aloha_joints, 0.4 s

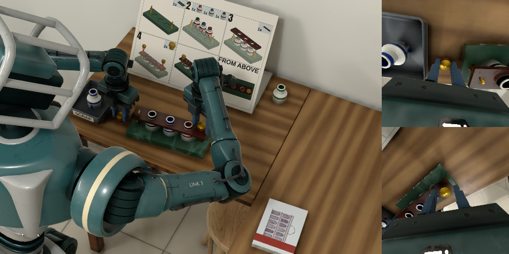R joints 57 27 -51 88 58 -108 60, 509 -159 88, 0 1 -100, -25 -97 -1, 40. L joints 65 26 -78 92 67 -91 63, 461 89 25, 0 0 -100, 0 -100 0, 26. Torso joints 361. Base. Camera -505 -719 1412, 56 33 -76, 53 -85 2
[1.127, 0.460, -1.363, 1.610, 1.176, -1.587, 1.108, 0.23, 0.995, 0.464, -0.890, 1.528, 1.021, -1.890, 1.051, 0.37, 0.361, 0.000, 0.000, 0.000]

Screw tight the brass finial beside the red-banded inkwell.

[1.127, 0.460, -1.363, 1.610, 1.176, -1.587, 1.108, 0.20, 1.032, 0.489, -0.949, 1.524, 1.077, -1.851, 0.570, 0.37, 0.361, 0.000, 0.000, 0.000]
